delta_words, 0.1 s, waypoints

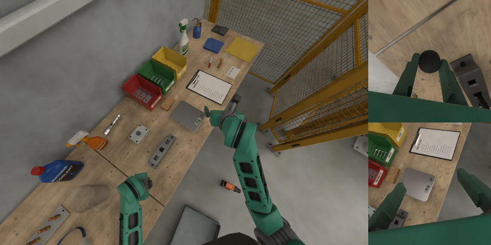R 157 502 261, 1 71 71, 100 1 -2, 104. L -198 756 -69, 0 100 0, -19 0 98, 37. Base. Camera 1725, 0 93 36, 100 0 0

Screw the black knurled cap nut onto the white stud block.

R right 0 L left 23 up 10 away 66 ccw 14 close 36 B500500500
